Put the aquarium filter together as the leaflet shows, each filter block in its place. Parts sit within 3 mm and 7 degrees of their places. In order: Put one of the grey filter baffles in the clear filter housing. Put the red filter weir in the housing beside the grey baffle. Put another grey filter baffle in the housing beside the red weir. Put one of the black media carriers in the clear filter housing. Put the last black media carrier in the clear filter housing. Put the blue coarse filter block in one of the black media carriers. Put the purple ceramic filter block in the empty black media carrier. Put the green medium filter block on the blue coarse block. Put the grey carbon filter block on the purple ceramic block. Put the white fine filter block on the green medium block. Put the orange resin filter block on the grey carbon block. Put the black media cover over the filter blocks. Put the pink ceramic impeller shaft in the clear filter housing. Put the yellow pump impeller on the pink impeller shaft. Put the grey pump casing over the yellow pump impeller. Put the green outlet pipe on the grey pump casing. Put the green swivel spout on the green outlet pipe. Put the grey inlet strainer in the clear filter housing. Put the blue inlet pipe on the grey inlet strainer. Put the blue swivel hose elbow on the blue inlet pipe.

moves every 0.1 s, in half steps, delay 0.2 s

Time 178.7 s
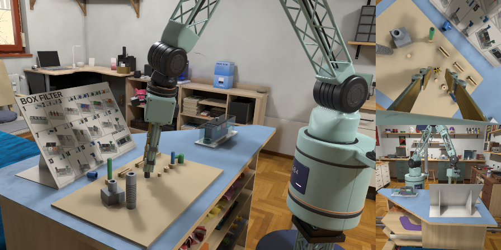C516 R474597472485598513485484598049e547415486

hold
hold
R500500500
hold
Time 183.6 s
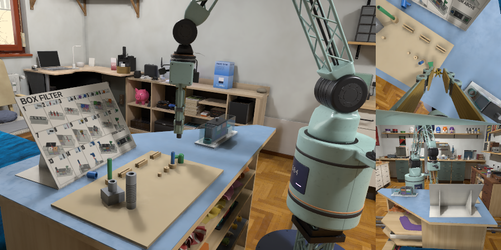C516 R499576520499600498508502600031e570394526

R560488603503516495500
R562488602504514497500
R560488605506514497500
R560488603506514497500
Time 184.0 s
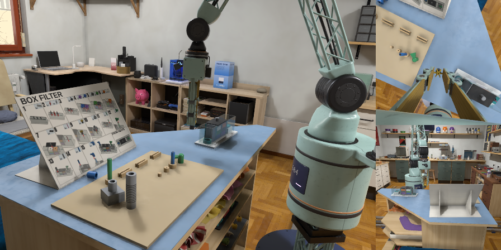C516 R513572543499600498520503598031e579389537

R560488603505516495500
R560488603505516495500
R560488605505514495500
R560490605506514497500
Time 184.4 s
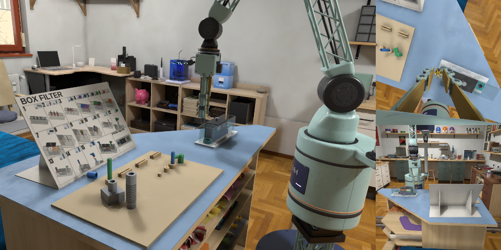C516 R524570562499600498529503596031e588386546

R560488603506514497500
R560490603506514497500
R560496603505514495500
R560504601505512495500
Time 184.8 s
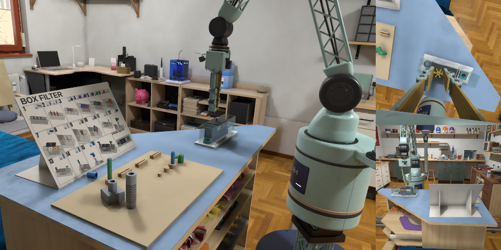C516 R537567585498600498540503592031e597385555

R554514592505512495500
R542528572505510495500
R528540550505508495500
R513548526
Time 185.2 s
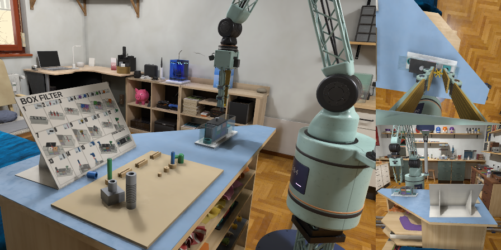C516 R548570604499600497547503588031e599386566

R504550509
R500542500504500499500
R500528498
R500512500
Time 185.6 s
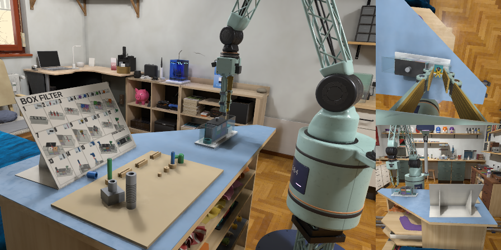C516 R550579607501600499549500587031e592390572

hold
R500500500
hold
hold
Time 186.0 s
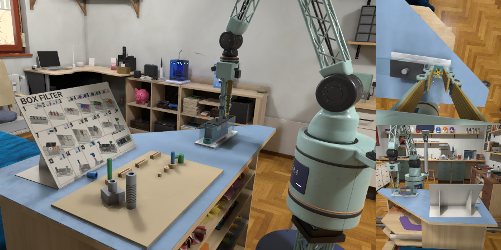C516 R550581607500600500549500587031e591391573

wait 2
R502502500
R506504497
R509504496
R509504496502500502500
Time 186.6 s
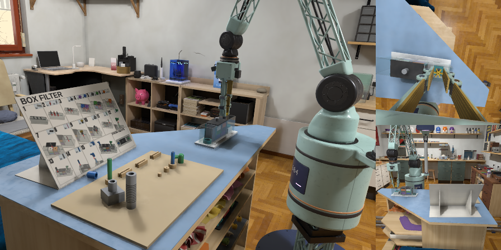C516 R551581606500600500549500587031e591391573

R509506496
R507508497
R506510497
R502510500
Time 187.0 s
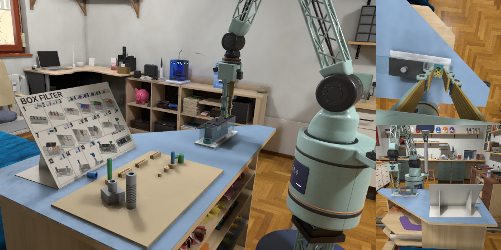C516 R552582606499600501549500587031e591391573

R500512500
R500512500
R500512500
R500510500
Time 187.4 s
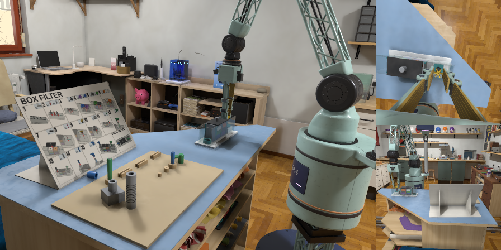C516 R552585606500600501549500587031e589392575

R500512500
R500512500
R500512500
R500512500
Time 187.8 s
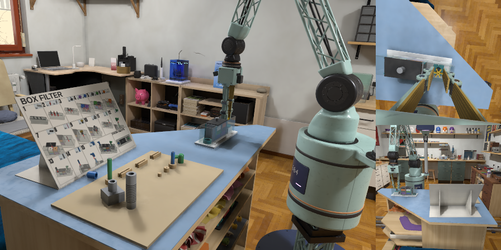C516 R552587606500600501549500587031e588393576

R500512500
R500512500
R502510500
R500512500
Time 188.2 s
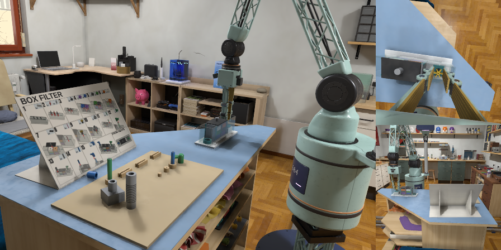C516 R552590606500600501549500587031e585395578

R500510500
R500508500
R500506500
R500506500
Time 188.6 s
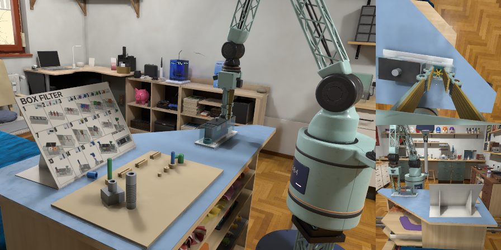C516 R552592606500600501549500587031e584396579

hold
hold
R500500500
hold
hold
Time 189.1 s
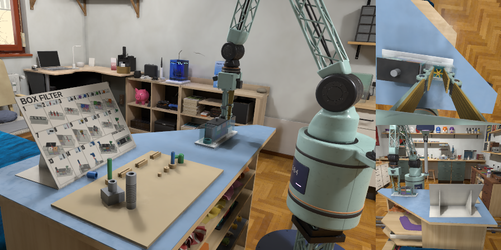C516 R552593606500600501549500587031e583397580

R500500500500500500514
R500500500500502500507
hold
hold
hold
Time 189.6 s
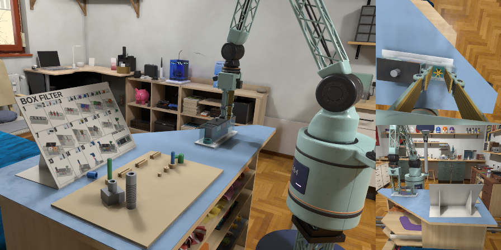C516 R552593606500600501550500587038e583397580

hold
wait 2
R500484500
R500466500
R502444500
